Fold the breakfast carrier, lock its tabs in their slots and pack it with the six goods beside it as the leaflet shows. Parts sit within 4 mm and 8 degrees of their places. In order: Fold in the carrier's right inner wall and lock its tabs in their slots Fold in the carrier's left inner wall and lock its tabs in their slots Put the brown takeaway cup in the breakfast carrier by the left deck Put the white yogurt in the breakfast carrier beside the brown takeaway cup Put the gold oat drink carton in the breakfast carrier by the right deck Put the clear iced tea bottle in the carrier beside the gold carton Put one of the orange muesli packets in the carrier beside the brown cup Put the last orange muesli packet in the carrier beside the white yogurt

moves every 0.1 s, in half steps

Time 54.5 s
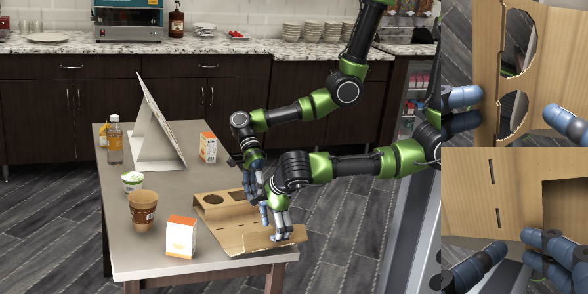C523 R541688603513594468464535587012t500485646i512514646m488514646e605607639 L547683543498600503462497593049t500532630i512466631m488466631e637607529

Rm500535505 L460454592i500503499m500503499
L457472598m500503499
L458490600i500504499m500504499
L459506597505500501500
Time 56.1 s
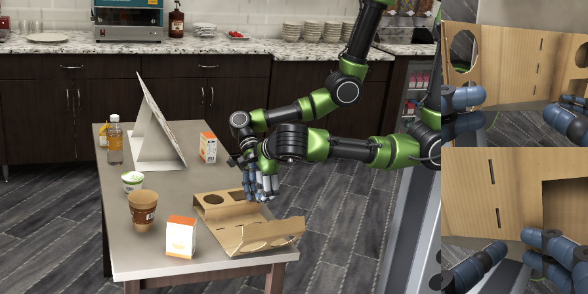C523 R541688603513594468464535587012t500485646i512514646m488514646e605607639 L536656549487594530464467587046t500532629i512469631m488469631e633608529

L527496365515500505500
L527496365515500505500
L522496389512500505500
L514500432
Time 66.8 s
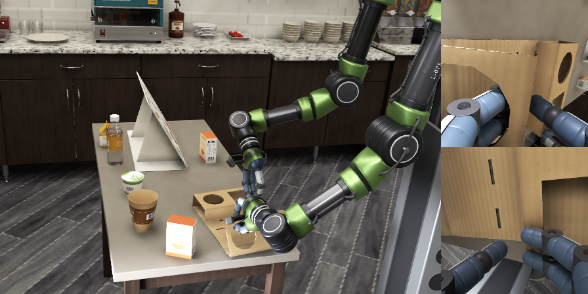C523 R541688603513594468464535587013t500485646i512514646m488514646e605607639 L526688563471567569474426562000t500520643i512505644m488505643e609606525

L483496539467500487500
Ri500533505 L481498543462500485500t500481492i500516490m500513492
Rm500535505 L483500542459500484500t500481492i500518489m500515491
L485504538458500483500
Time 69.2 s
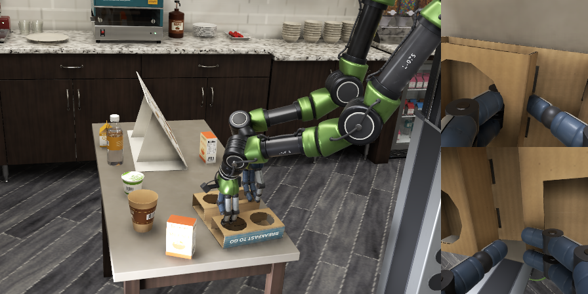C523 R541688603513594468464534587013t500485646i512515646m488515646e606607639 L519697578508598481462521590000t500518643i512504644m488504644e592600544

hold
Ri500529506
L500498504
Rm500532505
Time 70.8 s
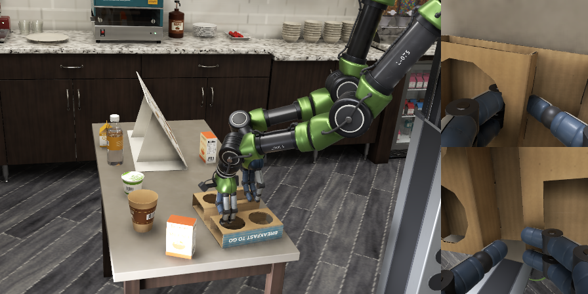C523 R541688603513594468464534587013t500485646i512515647m488514647e606607639 L518697579509597476462526589000t500518643i512504644m488504644e588597547

L501504506505500501500
L501504506505500501500
L501504506505500501500t500479491i500523484m500520486
L501504506505500501500
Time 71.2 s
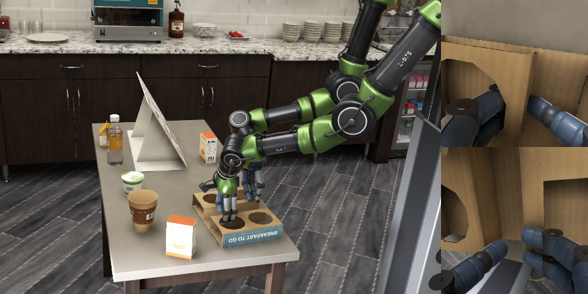C523 R541688603513594468464534587013t500485646i512515647m488515647e606607639 L518698579508598480462522590000t500518643i512504644m488504644e590598545

Ri500528505
L501504506
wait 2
Lt500484494i500518488m500516490
Lt500495498i500506496m500506497
Lt500501500i500499500m500499500
Rm500531505 Lt500502500i500498500m500498500
Lt500503500i500497500m500497500
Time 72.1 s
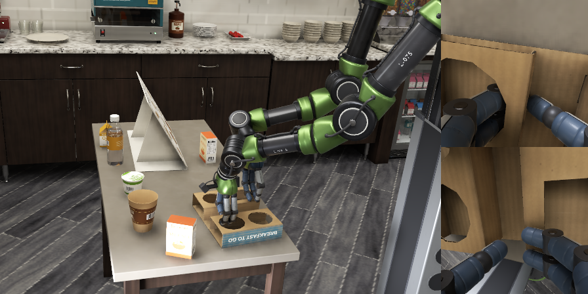C523 R541688603513594468464534587013t500485646i512515647m488515647e605607639 L518698580507598481462521590001t500519643i512502645m488501644e590598545

Lt500505500i500497499m500497499
Lt500517501i500482500m500477501
Ri500527505 Lt500522502i500473502m500475502
L499502505499502498500t500524502m500478502
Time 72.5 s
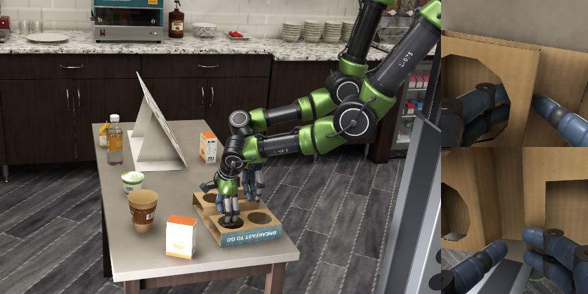C523 R540688603513594468464534587014t500485646i512516647m488515647e605607639 L519698580507598481461520590025t500529644i512489645m488486645e590599545

Lt500519501
Lt500514500m500495501
Ri500525506m500530505 L498498501
Ri500524506 L499496498
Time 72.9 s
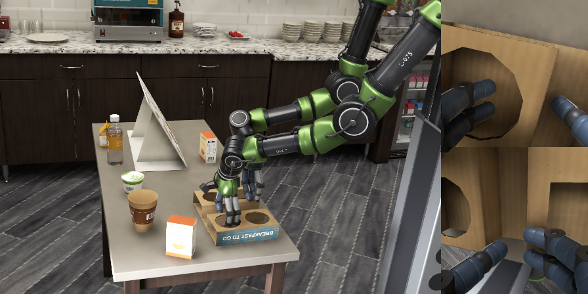C523 R540688603512594468464534587014t500485646i512517647m488515647e606607639 L519698580508598481462520590052t500544645i512474646m488475646e590599545

L501492495500500500500t500504500m500499500
L502486492t500501500
Ri500523506m500530505 L503470489505500501500t500496500
R507526500 L503454489511502503500t500490500
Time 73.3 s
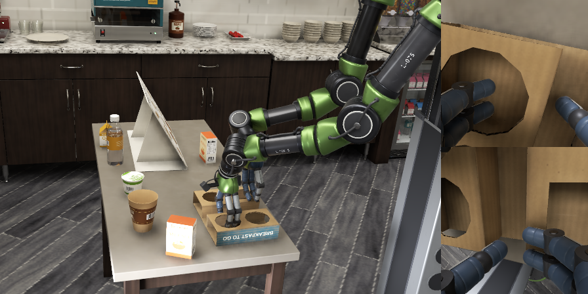C523 R540688603512594468464534587014t500485646i512516647m488515647e606607639 L519695579507598482462519590056t500547645i512474646m488474647e593600543

R508518498m500530505 L504438491516502504500t500487500
R510508494i500523506 L502430492517502506500t500488500
R512496489 L501432495516502504500t500490500
R513484486i500520505m500526504 L501442495514502504500t500492500
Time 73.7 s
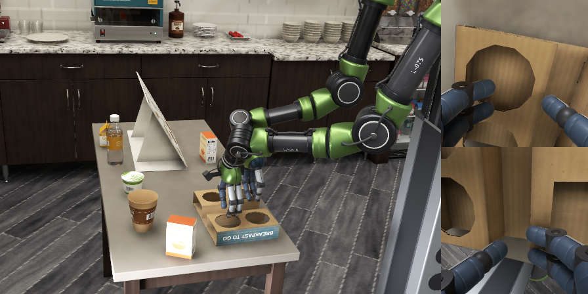C523 R541687602513594469464534587020t500485646i512521650m488522649e607607639 L519685577504600492463509592042t500533645i512474646m488474647e602604538

R511466487i500516503m500521502 L501462497
R509446492i500509501m500513501
R507436496i500494498m500496499
R504438500i500483496m500479497
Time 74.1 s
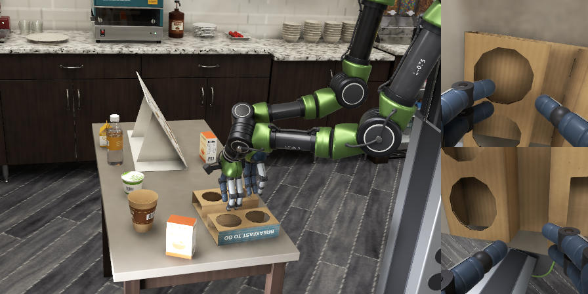C523 R542679601513594469465534587035t500485646i512534652m488539651e611608639 L519680577503600495463506593037t500528645i512474646m488474647e604605537

R504458500i500482495m500477496
Ri500487496m500482496
Ri500493497m500490497
hold
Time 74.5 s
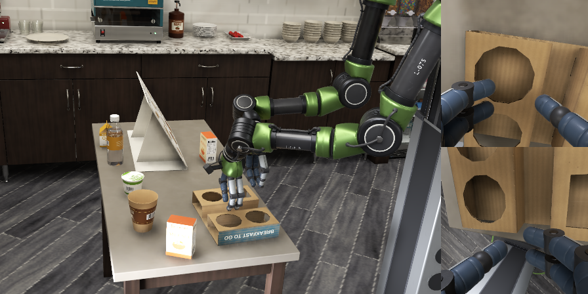C523 R542674601513594468464534587014t500485646i512516647m488516647e613608639 L519680577503600495463506593037t500528645i512474646m488474647e604605537

hold
Ri500499500
hold
hold
L505498497
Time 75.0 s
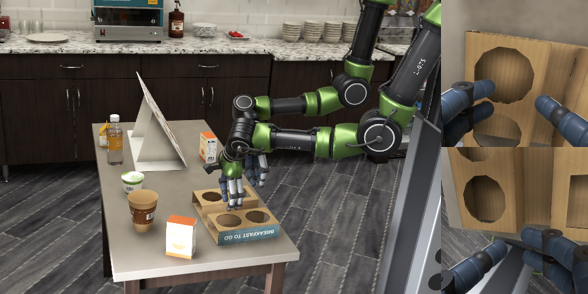C523 R542674601514594468464534587013t500485646i512515647m488515647e612608639 L519680577503600495463506593037t500528645i512474646m488474647e604605537

L507498496
R502500499
hold
hold
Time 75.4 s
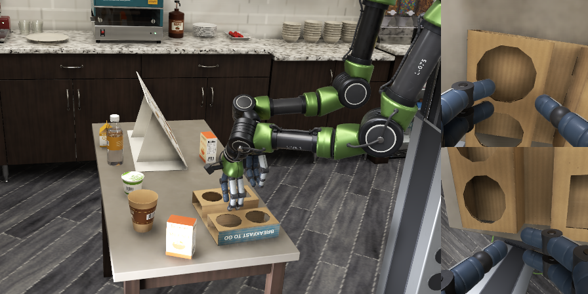C523 R542674601514594468464534587013t500485646i512514647m488515647e612608639 L520680577503600495463506593037t500528645i512474646m488474647e605605536

R488482519503506501500t500498500i500502500m500501500 L490494471501494502500t500502500i500498500m500498500
R471464542505514504500t500490500i500510500m500510500 L477486439501486502500t500510500i500489500m500489500
R452442569508524507500t500482500i500518500m500518500 L462478404501476502500t500518500i500481500m500481500
R442430588511530507500t500475500i500525500m500525500 L450470381501472502500t500525500i500475500m500475500
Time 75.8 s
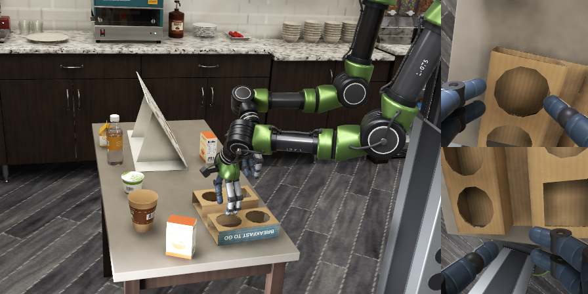C523 R536668608509595470472531591035t500473646i512525647m488525647e612608639 L515677566503600496455505589061t500540646i512462647m488462647e605605535

R435422599513536506500t500475500i500526500m500526500 L446468365503468501500t500524500i500475500m500476500
R433418605514538508500 L444466362501468502500
R432418606516538507500 L445466359501466502500
R431418604516538507500 L444466357501466502500
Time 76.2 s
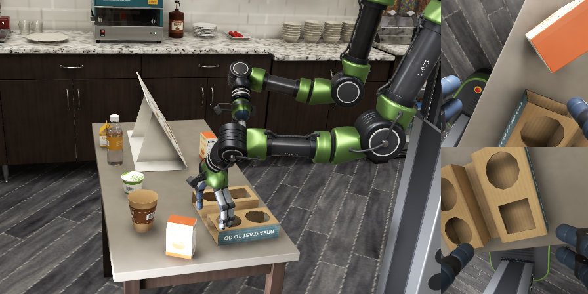C523 R526656624500597476489524596076t500453646i512546647m488546647e610607641 L507673546503600498441503580100t500559646i512442647m488443647e601604530

R430416602515536505500 L444466357502466503500
R430416602515536505500 L444468357500466504500m500499500
R430416602516536504500 L443466360499466503500
R430416602517536502500 L444466362499468503500
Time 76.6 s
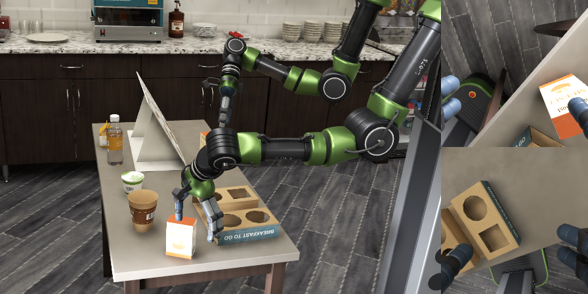C523 R512640644492599486512515598079t500452646i512548647m488547647e601606645 L495666519501600500424501565102t500560646i512441647m488441647e594602524

R431416604516536500500 L451470378501472502500
R431416601516534500500 L461476400501476502500
R439426590513528499500 L478484437
R450438574513522499500 L491490468498492501500
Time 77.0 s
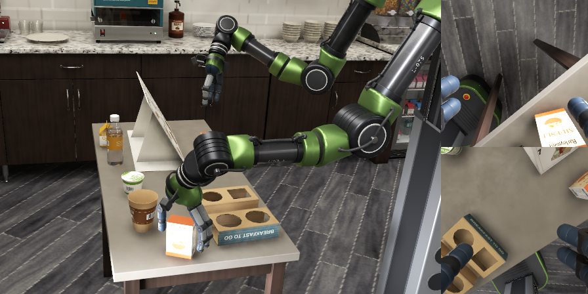C523 R500627661491600496530506595079t500452646i512548647m488547647e589602651 L489663503501600501416500555102t500560646i512441647m488441647e586598517

R469460547509514500500
R489478525504508500500
R500492507
hold
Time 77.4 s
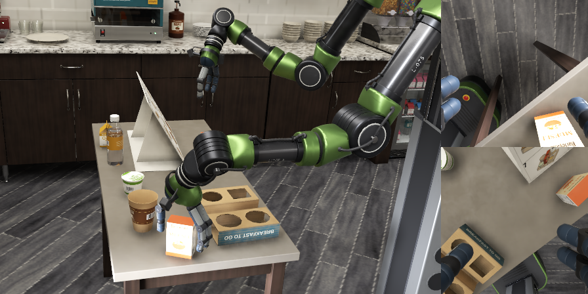C523 R497623665491600499535504594079t500452646i512548647m488547647e584599653 L489662503500600500416500554102t500560646i512441647m488441647e586597517

hold
hold
B500498501
B501494502
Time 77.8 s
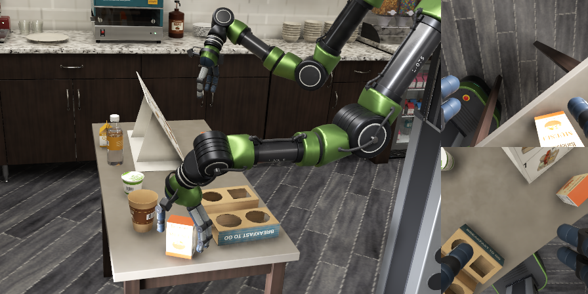C523 R497623665491600499534504594079t500452646i512548647m488547647e584599653 L489663503500600500416500554102t500560646i512441647m488441647e586597517

B502488505
B503481508
B503474511
B504467513
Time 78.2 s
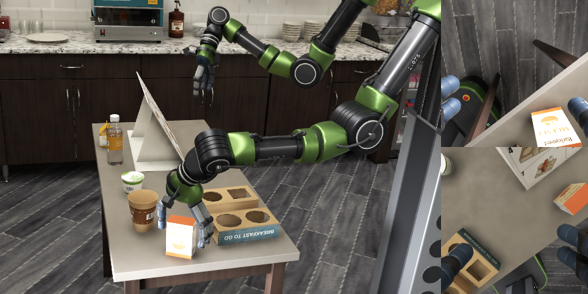C523 R493623670491600499532503595079t500452646i512548647m488547647e581599660 L489663507500600500414500552102t500560646i512441647m488441647e586597523

B506462516
B507457518
B507452520
B508448522
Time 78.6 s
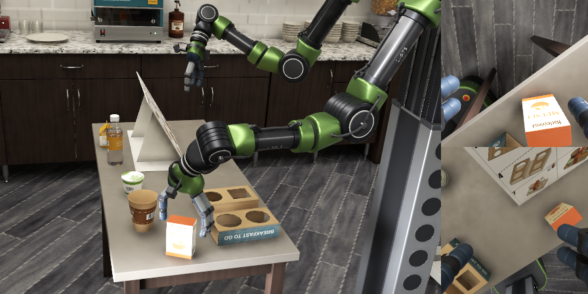C523 R484623681491600499526504596079t500452646i512548647m488547647e572599675 L489663519500600500412500547102t500560646i512441647m488441647e585597539

B509444523
B509441525
B510438526
B510436527
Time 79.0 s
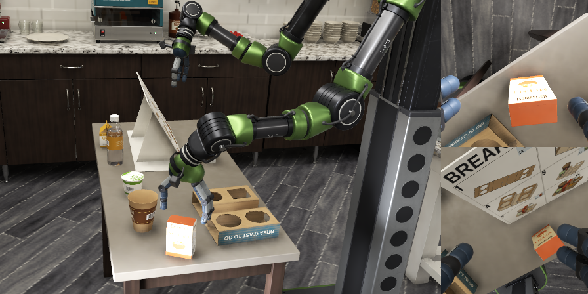C523 R470623694491600498519504598079t500452646i512548647m488547647e559599694 L489662533500600500408500540102t500560646i512441647m488441647e583597560

B511435527
R501500502 B511434527
B511434527
B510435528
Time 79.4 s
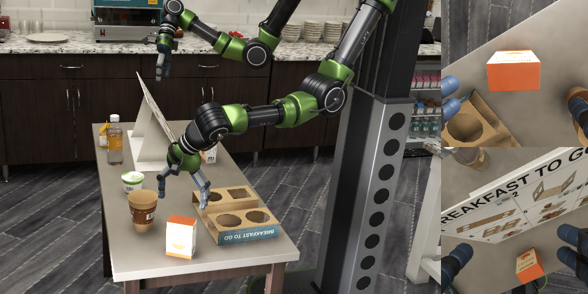C523 R454624708492600497510504599079t500452646i512548647m488547647e543599716 L486663549500600500405500532102t500560646i512441647m488441647e578597584

B510436527
B510438526
B509441525
B508444523
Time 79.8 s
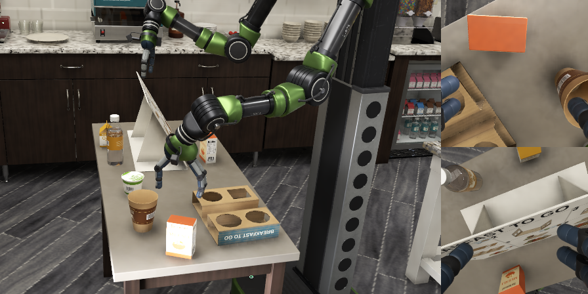C523 R440624718492600496503504600079t500452646i512548647m488547647e527599734 L484662562500600500403500525102t500560646i512441647m488441647e572597605

B508448522
B508453520
B507457518
B505462515
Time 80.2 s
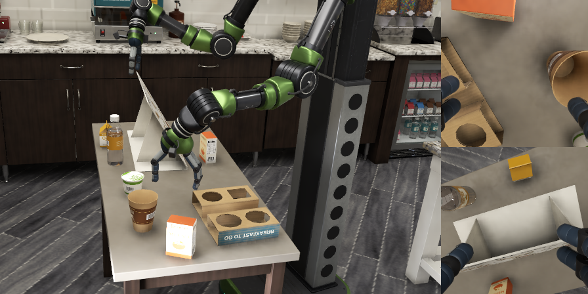C523 R426624727492600496497504600079t500452646i512548647m488547647e512599748 L480663574500600500402500518102t500560646i512441647m488441647e566597622

B504468513
B504475511
B503481508
B502488505
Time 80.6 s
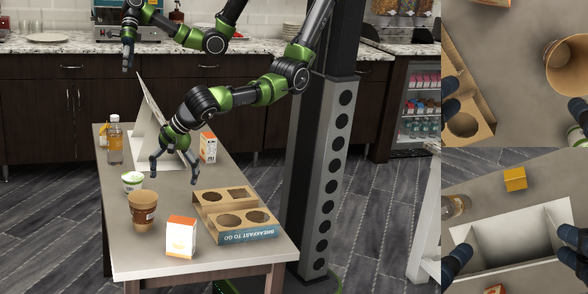C523 R420624731492600496494504600079t500452646i512548647m488547647e505599755 L478662579500600500401500516102t500560646i512441647m488441647e562597631

B501494503
B505498501
B515497500
B527495500
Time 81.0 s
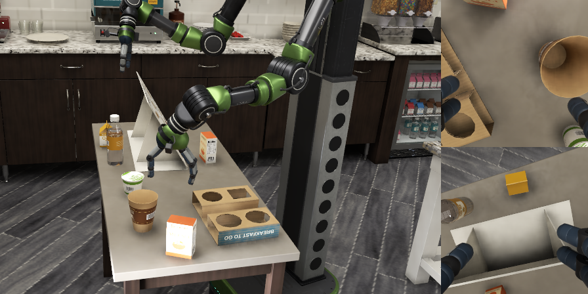C523 R417622730492600496493504600079t500452646i512548647m488547647e501599755 L475662578500600500401500515102t500560646i512441647m488441647e559597631

B534493500
B536492500
B531493500
B521495500
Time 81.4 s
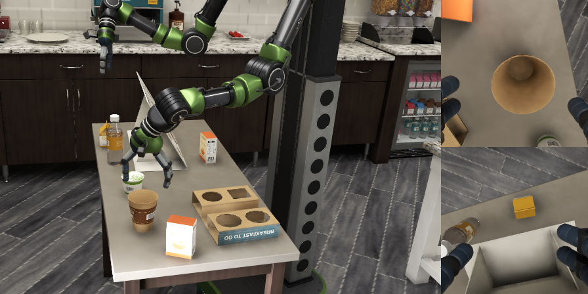C523 R399625725493600496493504600079t500452646i512548647m488547647e486599750 L458664573501600500401501515102t500560646i512441647m488441647e544597627

hold
hold
hold
hold
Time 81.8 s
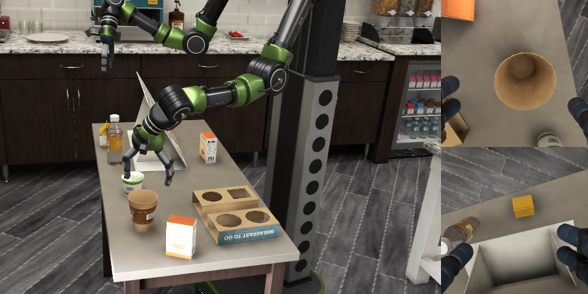C523 R402622726492600495493504600079t500452646i512548647m488547647e485600750 L461662574500600500401500515102t500560646i512441647m488441647e543598627

hold
hold
hold
hold
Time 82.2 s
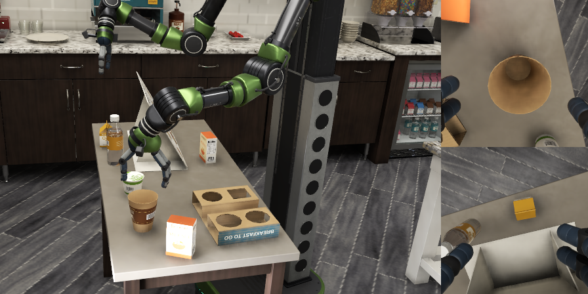C523 R399624725493600496493504600079t500452646i512548647m488547647e484599750 L458663573501600500401501515102t500560646i512441647m488441647e542597626

hold
hold
hold
hold
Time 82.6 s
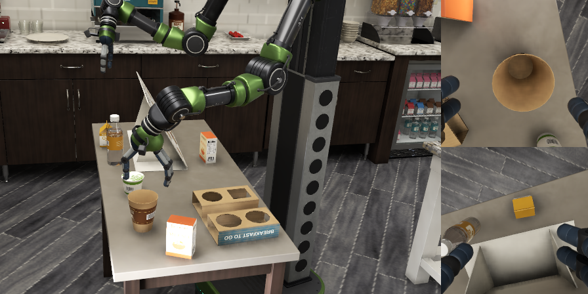C523 R401623726492600496493504600079t500452646i512548647m488547647e484599750 L460662574500600500401500515102t500560646i512441647m488441647e543597627

hold
L492524507
L489548513
L488568519500498500500
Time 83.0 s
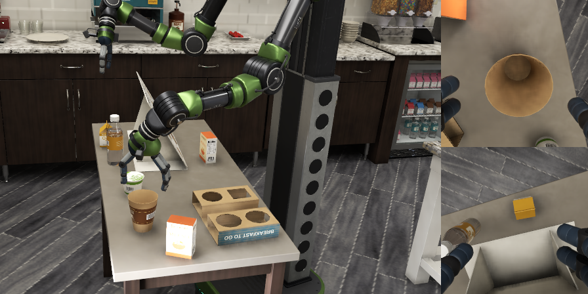C523 R400624725492600496493504600079t500452646i512548647m488547647e484599750 L458668575501600500401500515102t500560646i512441647m488441647e541597626

L487574517
L491572512
L497564506
L501542502
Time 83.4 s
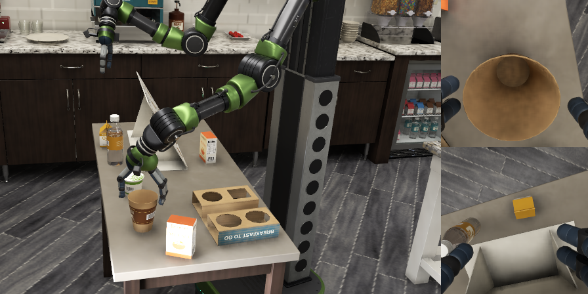C523 R400623725492600496493504600079t500452646i512548647m488547647e484599750 L456680577501600501401501514102t500560646i512441647m488441647e538595625

R503498501
L503504501
hold
hold
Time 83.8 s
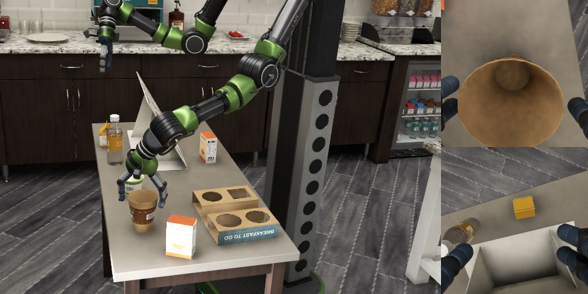C523 R400623725492600496493504600079t500452646i512548647m488547647e484599750 L456681577500600500401500514102t500560646i512441647m488441647e537594624

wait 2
Lt500496500i500504500m500503500
Lt500495500m500504500
Lt500495500i500505500m500504500
Lt500495500i500505500m500504500
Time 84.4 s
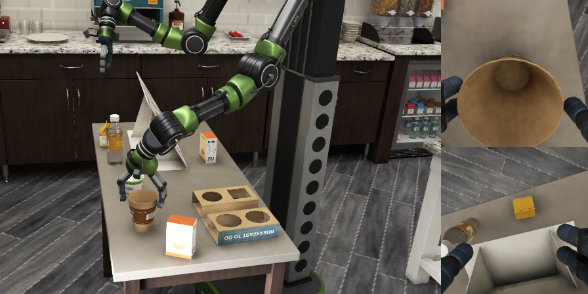C523 R400623725492600496493504600079t500452646i512548647m488547647e484599750 L456681577500600500401500514093t500555645i512445647m488445647e537594624

Lt500495500i500505500m500504500
Lt500495500i500505500m500504500
Lt500495500i500505500m500504500
Lt500495500i500505500m500505500
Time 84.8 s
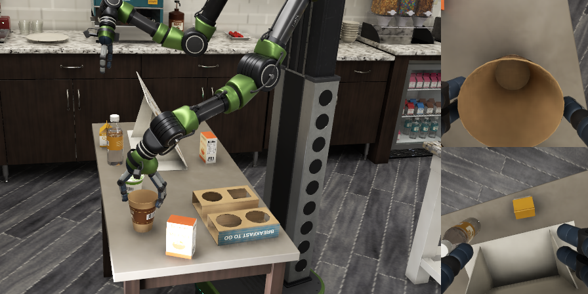C523 R400623725492600496493504600079t500452646i512548647m488547647e484599750 L456681577500600500401500514082t500549645i512451647m488449647e537594624

Lt500495500i500505500m500505500
Lt500495500i500505500m500505500
Lt500495500i500505500m500505500
Lt500501500i500499500m500505500
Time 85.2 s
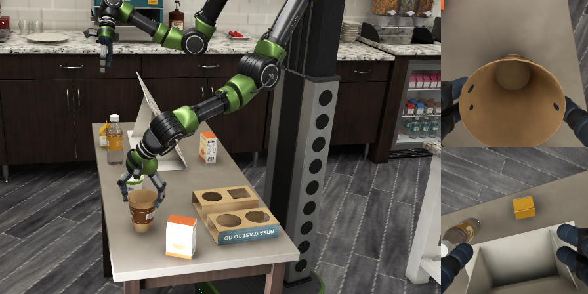C523 R400623725492600496493504600079t500452646i512548647m488547647e484599750 L456681577500600500401500514075t500546645i512454647m488454647e537594624

Lt500498500i500501500m500501500
Lt500494500i500504500m500503500
Lt500491500i500506500m500504500
hold
Li500506500m500506500
Li500507500
hold
L503490501
